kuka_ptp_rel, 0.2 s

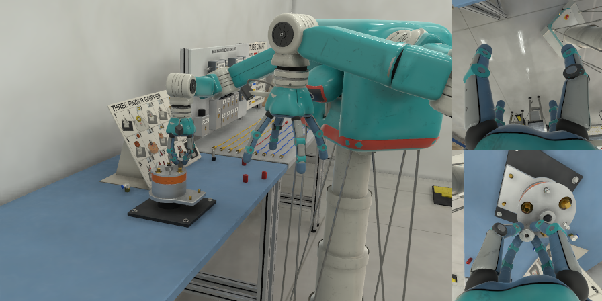R joints 52 35 -52 95 63 -98 115, 455 -167 145, 0 1 -100, 56 -83 -1, 21, tips 0 -16 124, 17 0 124, 0 19 124, -18 0 124. L joints 38 81 -24 128 -86 101 -37, 337 365 304, 0 0 -100, 0 -100 0, 126, tips 0 73 123, 73 0 123, 0 -73 123, -73 0 123. Torso joints 551. Base. Camera 637 1144 536, -22 -94 -26, -97 22 3

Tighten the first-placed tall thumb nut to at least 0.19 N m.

R: PTP_REL {A1 -0.02, A2 0.03, A3 0.01, A4 0.05, A5 0.01, A6 0.00, A7 0.01}
R: GRIP(3.6)
R: SET_thumb({thumb_x 0.0, thumb_y 10.0, thumb_z -7.2})
R: SET_index({index_x -16.0, index_y 0.0, index_z -10.3})
R: SET_middle({middle_x 0.0, middle_y -15.7, middle_z -10.0})
R: SET_ring({ring_x 23.0, ring_y 0.0, ring_z -11.0})
L: PTP_REL {A1 0.03, A2 -0.01, A3 0.00, A4 0.04, A5 0.01, A6 0.02, A7 0.06}
